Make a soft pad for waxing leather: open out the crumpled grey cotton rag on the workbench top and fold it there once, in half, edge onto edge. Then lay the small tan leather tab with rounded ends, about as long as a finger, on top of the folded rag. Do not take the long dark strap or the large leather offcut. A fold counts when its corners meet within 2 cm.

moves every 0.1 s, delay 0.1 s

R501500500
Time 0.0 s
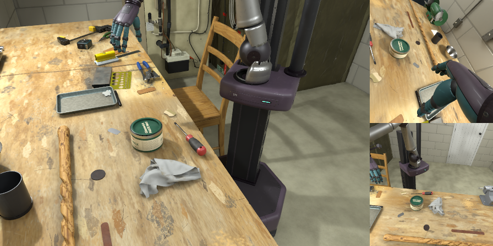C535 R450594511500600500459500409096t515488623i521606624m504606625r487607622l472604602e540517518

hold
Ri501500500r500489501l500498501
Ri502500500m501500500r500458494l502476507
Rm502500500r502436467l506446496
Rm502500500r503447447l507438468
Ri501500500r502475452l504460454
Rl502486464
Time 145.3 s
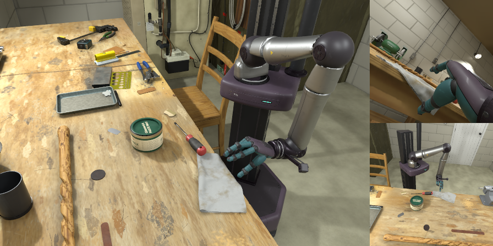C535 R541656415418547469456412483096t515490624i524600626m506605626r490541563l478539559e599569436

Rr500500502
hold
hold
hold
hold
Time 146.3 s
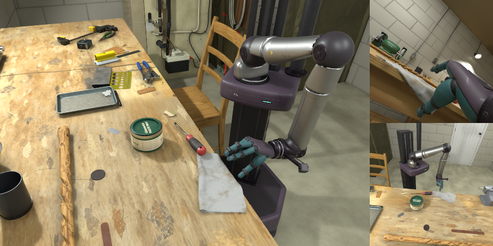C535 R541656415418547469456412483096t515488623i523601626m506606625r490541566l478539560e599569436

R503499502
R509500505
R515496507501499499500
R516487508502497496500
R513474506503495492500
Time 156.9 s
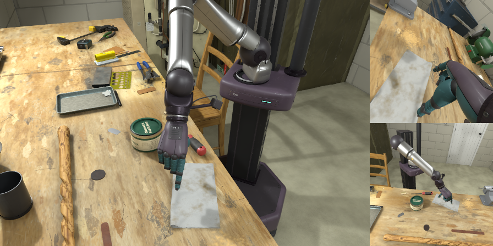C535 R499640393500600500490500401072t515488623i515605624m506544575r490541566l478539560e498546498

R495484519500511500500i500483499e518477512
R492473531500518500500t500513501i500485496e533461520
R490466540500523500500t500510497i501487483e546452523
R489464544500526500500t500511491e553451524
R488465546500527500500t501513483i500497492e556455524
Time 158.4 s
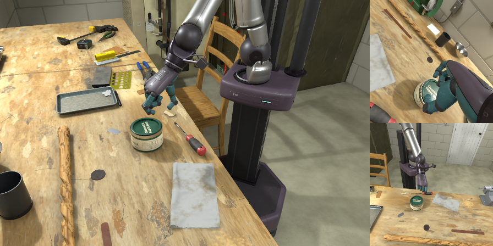C535 R482621438500600499418500443029t515516611i516576607m506544573r490540565l479539559e544515514

R478499557501527500500e520496500
R477499557501527500500e515497500
R478499557500527501500e512498500
R478499558500527501500e508498500
R479500558500527500500e504499500
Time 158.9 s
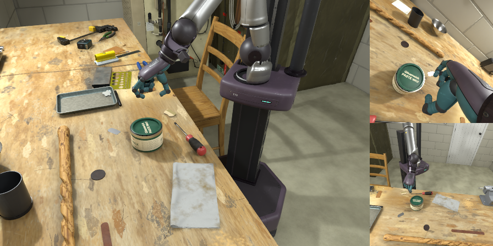C535 R473621460500600500403500476031t516515607i516578608m506544574r490540566l478539560e552514514

R479501558501527500500e501500501
R481502558501528500500
R483504558501528500500
R487506558501528500500
R489509559500527500500
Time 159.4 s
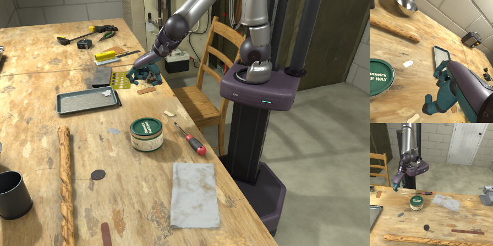C535 R465621481500600500401500512031t516515607i516578608m506544574r490540566l478539560e552514514

R492511559500527500500
R493512560500527501500
R494512560501527500500
R494512559501527500500
R494513559501527500500e480505510
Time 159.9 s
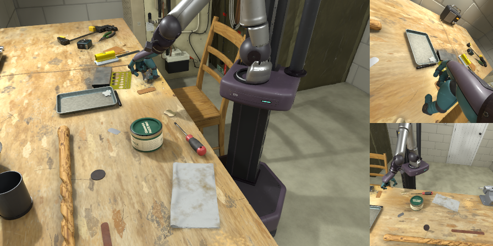C535 R461625504500600499411500546031t516515607i516578608m506544574r490540566l478539560e548514515

R494513559501528500500e478506512
R495513560501528500500e477507513
R495513560501528500500e476508513
R495516555500525501500
R496522547500521501500
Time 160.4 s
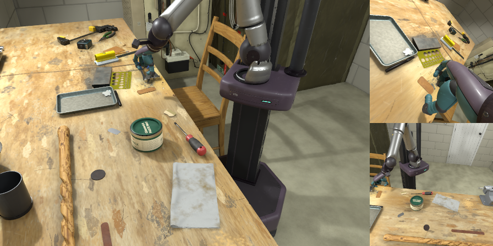C535 R458630526500600500433500575031t516515607i516578608m506544574r490540566l478539560e540517519

R497529534500516500500
R499534520
R500530509
R501520503
R501510501
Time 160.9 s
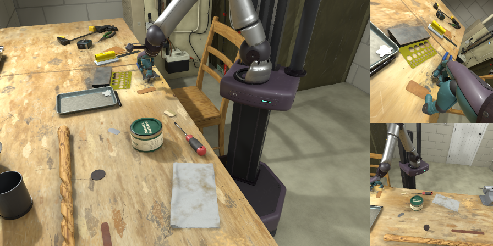C535 R456641539500600500450501587031t516515607i516578608m506544574r490540566l478539560e529521523

hold
hold
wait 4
R501500499
hold
hold
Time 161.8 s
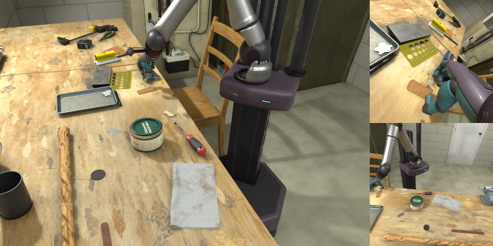C535 R456643539500600500450500587031t516515607i516578608m506544574r490540566l478539560e527522523

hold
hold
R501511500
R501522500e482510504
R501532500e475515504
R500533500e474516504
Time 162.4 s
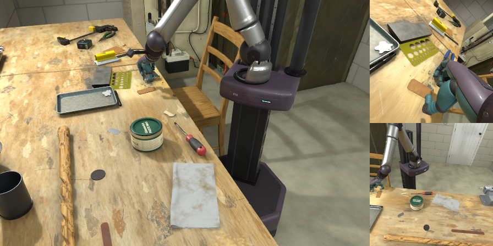C535 R457646539500600500450500587031t516515607i516578608m506544574r490540566l478539560e525523523

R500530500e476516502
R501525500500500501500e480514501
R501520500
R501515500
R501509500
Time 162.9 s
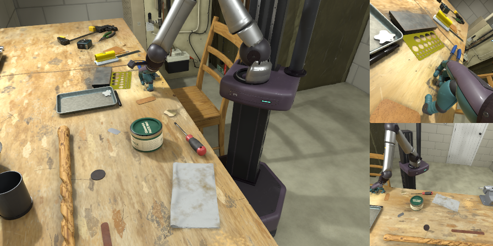C535 R456657539500600500450500587031t516515607i516578608m506544574r490540566l478539560e516529524

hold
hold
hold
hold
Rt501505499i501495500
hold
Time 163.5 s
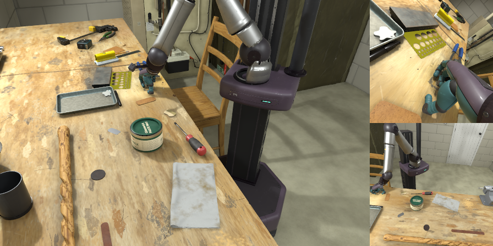C535 R456659539500600500450500587030t516516607i516578608m506544574r490540566l478539560e515530524

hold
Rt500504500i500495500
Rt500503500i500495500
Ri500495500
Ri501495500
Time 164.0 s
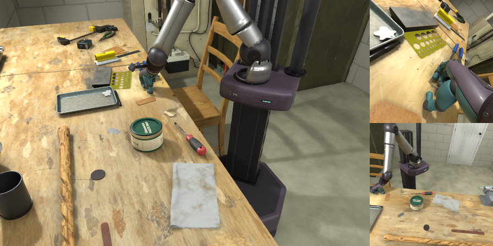C535 R456659539500600500450500587020t516522606i517570608m506544574r490540566l478539560e515530524

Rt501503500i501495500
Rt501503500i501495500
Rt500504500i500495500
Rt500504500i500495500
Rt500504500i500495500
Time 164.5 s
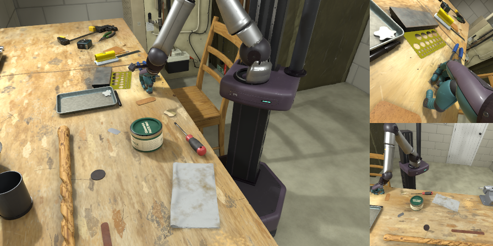C535 R456659539500600500450500587012t517526606i518563608m506544574r490540566l478539560e515530524

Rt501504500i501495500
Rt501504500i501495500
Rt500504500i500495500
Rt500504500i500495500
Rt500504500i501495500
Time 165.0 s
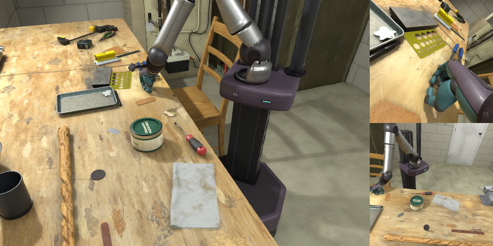C535 R456659539500600500450500587002t518532606i519556608m506543574r490540566l478539560e515530524

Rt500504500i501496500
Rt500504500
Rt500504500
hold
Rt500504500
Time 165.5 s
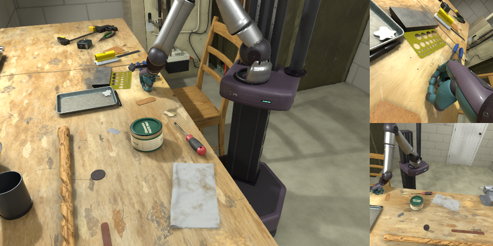C535 R456659539500600500450500587000t518538607i520552608m506544574r490540566l478539560e515530524

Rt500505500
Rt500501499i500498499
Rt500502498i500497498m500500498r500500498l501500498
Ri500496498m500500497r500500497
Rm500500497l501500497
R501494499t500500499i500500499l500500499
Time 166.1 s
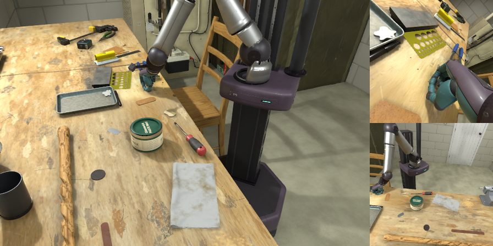C535 R456659539500600500450500587000t517540606i519551608m506544573r490540564l479539558e515530524

R501485496500499500500t499492502i499511501m500500501r500500501l500500501
R501476493t498482502i497523500m500500502r500500502
R502471489500498500500t498479502i497525500l500500502
R502473483t498483500i498518499m500500502r500500502
R503480475500498500500t500491499
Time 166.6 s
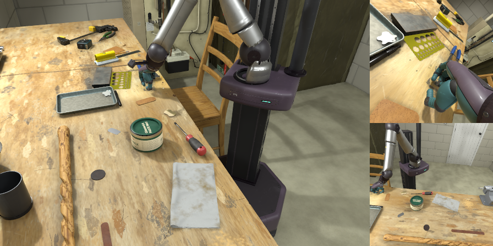C535 R457654537500600500450500586017t516525608i517570608m506544573r490540565l479539559e519527523

R503487469
R503493464500498499500t500499499
R503497463t501499500e499499491
R503499462500498500500e497501491
R503504466500498500500
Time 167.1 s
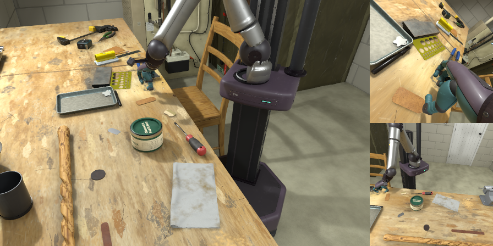C535 R458649526500600500448500585030t515516607i516578607m506544574r490540566l479539559e523524518

R503509472
R502514480
R502518489
R501520495
R501520498
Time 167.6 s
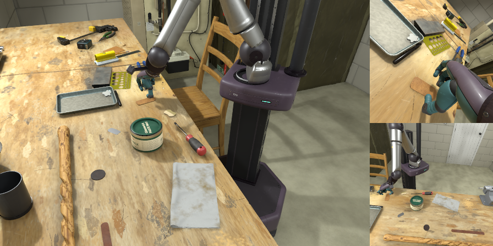C535 R458652516500600500446500584031t516515607i516578607m506544574r490540566l479539559e519526515

R501518499
R501515500
R501511500
hold
hold
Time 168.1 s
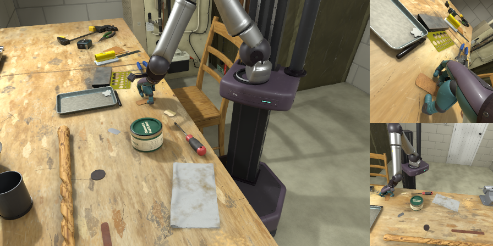C535 R459659516500600500446500584031t516515607i516578607m506544574r490540566l479539559e514530514

hold
hold
Rt500503499i500495500
Rt500504499
Rt500504499i500495500
Rt500505499i500495500
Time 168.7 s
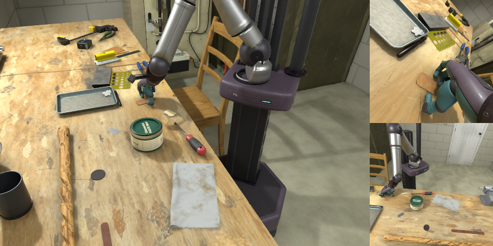C535 R459660516500600500446500584027t516517607i516575608m506544574r490540566l479539559e513530514

Rt500504500i500495500
Ri500495500
Ri501495500
Rt501502500i501495500
Rt500499499i500498499
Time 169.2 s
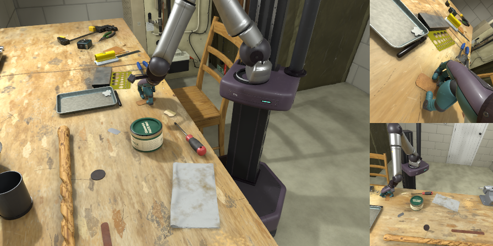C535 R459660516500600500446500584019t516522607i517568608m506544574r490540566l479539559e513530514

R501501500t500503498i500496498m500500497r500500497l500500498
Rl501500497
Rt500504499i501495498m500500497r500500497
R500501501m500500497r500500497l501501498
Rm500500497r500500497l500500498
Rm500500497l500500498
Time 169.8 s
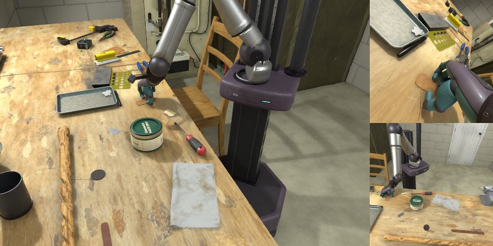C535 R459660516500600500446500584019t517522607i517569608m506544570r490540562l479540556e513531514

Rm500500497r500500497l500500498
hold
Rm500500497r500501498l500501498
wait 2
R501495500m500501499r500501499l500501499
R501491500
R501486500500499500500
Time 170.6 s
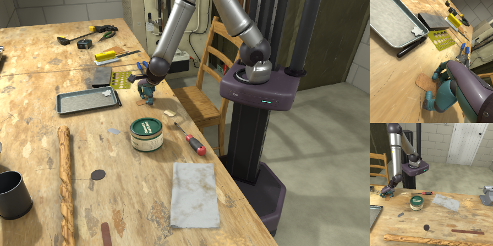C535 R459659516500600500446500584019t517522607i517569608m506544565r490541558l478541552e513531514

R502481498
R503471495500496500500
R504461491500494500500
R505451487500491500500
R507445484500490500500
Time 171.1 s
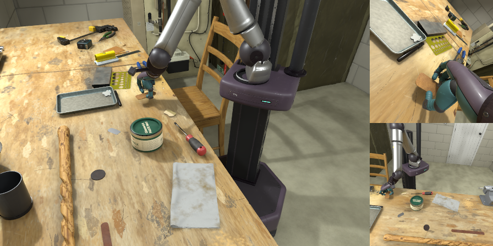C535 R459650514500600500443500582019t517522607i517569608m506545564r490541558l478541552e520526514

R510444476500489500500e553476500
R514448468500488500500
R518459455500486500500
R522470444500485500500
R526482435500485500500
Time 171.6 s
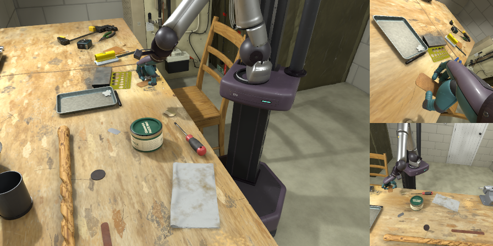C535 R464631503500600500431500572019t517522607i517569608m506545564r490541558l478541552e539517513

R528491430500486499500
R528496428500486499500
R528499427500487499500
R529500427500487500500e488503488
R529500427500487500500
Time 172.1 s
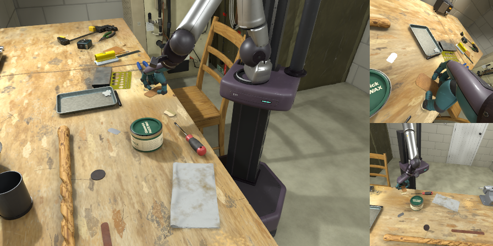C535 R474627476500600501419500558019t517522607i517569608m506545564r490541558l478541552e544515509

R529500427499486500500
R529500427499486500500
R529500427499486500500
R529500427500486500500t498503498r500501499
R529499428500487500500e476514470
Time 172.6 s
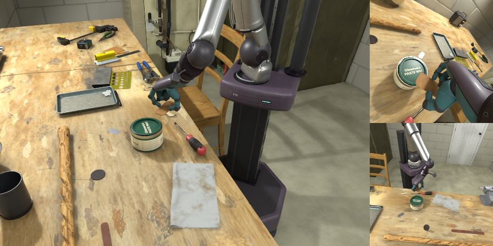C535 R486627448499600501410499543019t517522607i517569608m506545564r490541558l478541552e538518502

R529499428500487500500e476516468
R529500428499487500500e477518465
R529501428499486499500
R528506429499486500500
R527512432500486500500
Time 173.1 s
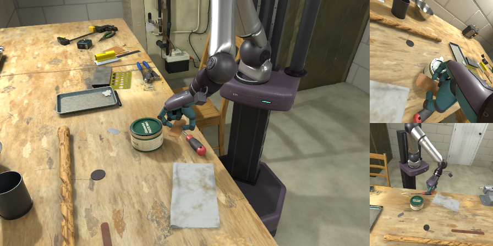C535 R497628421500600501403500526019t516523607i517569608m506545564r490542557l478541552e529524489

R524522439500487500500
R522531447500487500500e485531455
R519540454499488500500
R516545461499488500500
R513547467499490500500
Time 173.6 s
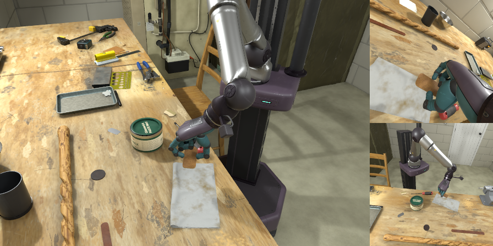C535 R506638399500600501400500509019t516523607i517569608m506545564r490542557l478541552e524534472

R511546474499491500500
R508541483e493528473
R504535491
R502528497
R500521500
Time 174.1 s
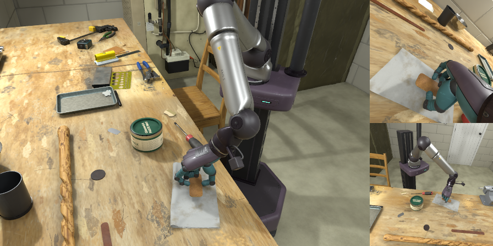C535 R509654390500600501400500500019t516523607i517569608m506545564r490542557l478541552e521545460

R500513500
hold
hold
R500500501
hold
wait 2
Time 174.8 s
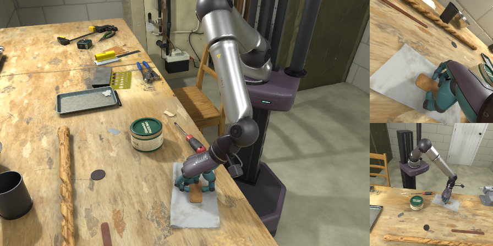C535 R509659390500600500400500500019t516523607i517569608m506545564r490542557l478541552e521548457

hold
hold
R499499502
hold
hold
R500499501
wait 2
Rt500501499i500497499
Rt499500500i500499500
Rt500498500i500502500
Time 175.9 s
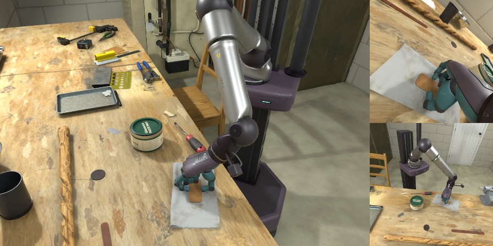C535 R509658390500600500400500500019t516523607i517569608m506545564r490542557l478541552e520548457

Rt500495501i500505500
Rt499493500i499509499m500499502r500499502l500500502
Rt499495500m500499505l501498503
Rt500498499m500499507r500498506l500499502
Rm500500506l501498504
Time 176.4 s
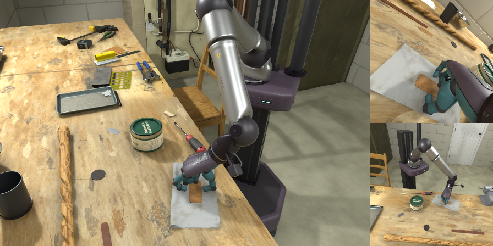C535 R509658390500600500400500500029t515516607i516577607m506544567r490541559l478540554e520548457

Rm500500505l501498503
Rr500500502l501498503
Rm500500502r500500502l500500502
Rr500500502l500501502
R500494501r500500502l500500501
R500483501l500500501
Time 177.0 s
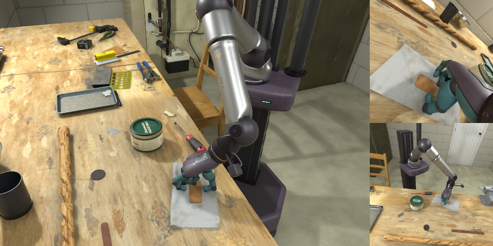C535 R509658390500600500400500500029t516516607i516578607m506543574r490540565l479539559e520548457

R501473501l500500501
R501467502e504483514
R504463505e505481517
R507460509e507478520
R514454514e512473525
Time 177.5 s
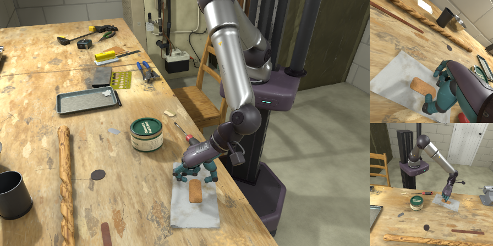C535 R510648391500600500400500500029t516516607i516578607m506543574r490540566l479539560e522543461

R521448519e517468530
R527443524e522464535
R530440527e526463538
R531439528e529464540
R530440528e531467541
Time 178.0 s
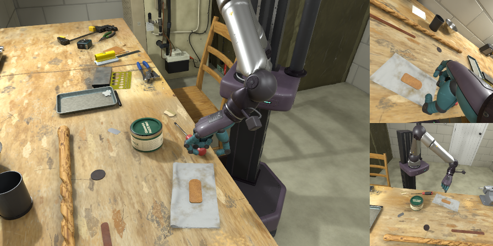C535 R518628398500600499400500500029t516516607i516578607m506543574r490540566l479539560e528531473

R528445525e530472538
R524454522e527478533
R518467516
R510481510
hold
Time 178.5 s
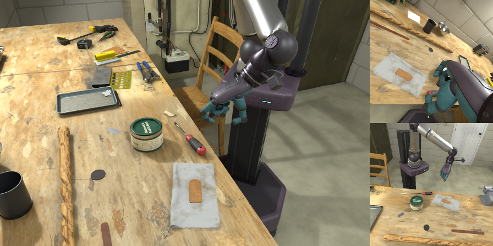C535 R528610407499600500400499500029t516516607i516578607m506543574r490540566l479539560e539520487

hold
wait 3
R500499502
hold
hold
R500499501
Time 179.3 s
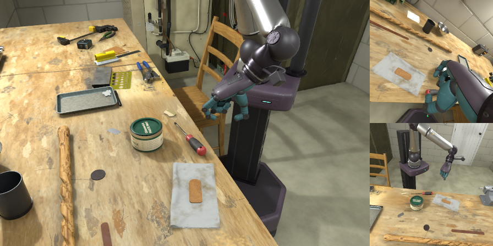C535 R528609407500600500400500500029t516516607i516578607m506543574r490540566l479539560e540519489

hold
hold
hold
hold
hold
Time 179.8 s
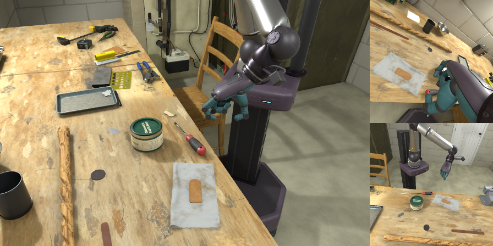C535 R528608407500600500400500500029t516516607i516578607m506543574r490540566l479539560e540519489

hold
hold
hold
hold
hold
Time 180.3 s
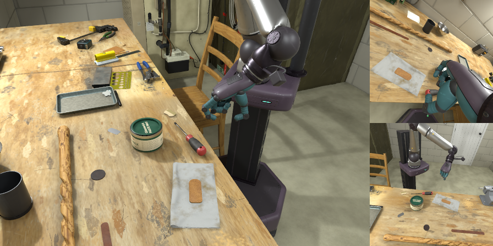C535 R528608407500600500400500500029t516516607i516578607m506543574r490540566l479539560e540519489

done
